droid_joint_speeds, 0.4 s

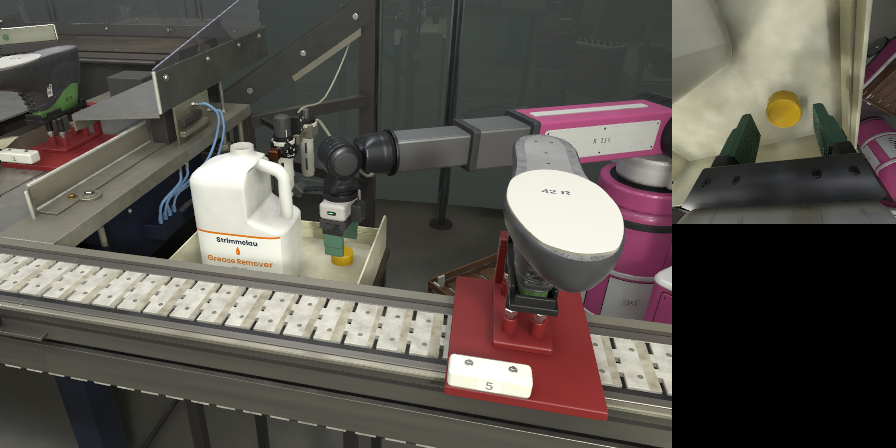R joints -77 92 109 138 0 -92 -140, 111 768 766, 0 -1 -100, 61 -79 0, 66. Camera -725 1260 1322, 77 -44 -47, -51 -86 -2

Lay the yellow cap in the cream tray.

[0.00, 0.25, 0.001, -0.001, 0.00, -0.25, 0.00, 0.00]
